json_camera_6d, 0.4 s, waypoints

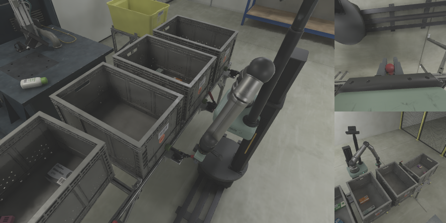R 162 264 1117, -17 62 77, -52 60 -60, 18. Base. Camera 1047, 3 -69 -72
{"arm": {"position": [0.162, 0.264, 1.117], "rotation": [0.835, 0.503, -0.222, -0.523, 0.602, -0.604], "gripper": 0.018}, "base": [0.000, 0.000, 0.000]}

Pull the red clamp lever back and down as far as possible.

{"arm": {"position": [0.171, 0.296, 1.142], "rotation": [0.839, 0.489, -0.240, -0.523, 0.602, -0.604], "gripper": 0.012}, "base": [0.000, 0.000, -0.001]}
